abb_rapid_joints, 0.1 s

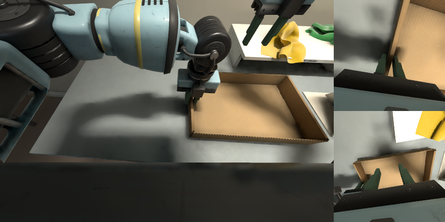R joints 142 42 -92 83 103 -102 42, 577 -272 183, 0 0 -100, 0 -100 0, 50. L joints 131 -1 -97 87 -82 84 -97, 454 -86 39, 0 0 -100, -7 -100 0, 19. Torso joints 305. Base. Head 0 60. Camera 211 0 388, 50 0 -87, 0 -100 0
T_ROB_R: MoveAbsJ [142.0,41.8,-92.2,82.9,102.5,-101.6,42.3], vmax, fine, tool0;
T_ROB_R: g_MoveTo 49.8;
T_ROB_L: MoveAbsJ [130.8,-0.7,-96.6,87.4,-82.2,83.8,-96.6], vmax, fine, tool0;
T_ROB_L: g_MoveTo 18.7;
Set_torso [305.0];
Set_base [0.0,0.0,0.0];
Set_head [0.1,60.3];

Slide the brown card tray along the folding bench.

T_ROB_L: MoveAbsJ [130.8,-0.5,-96.7,87.6,-82.3,83.7,-96.6], vmax, fine, tool0;
T_ROB_L: g_MoveTo 35.2;
Set_base [-0.2,0.1,0.0];
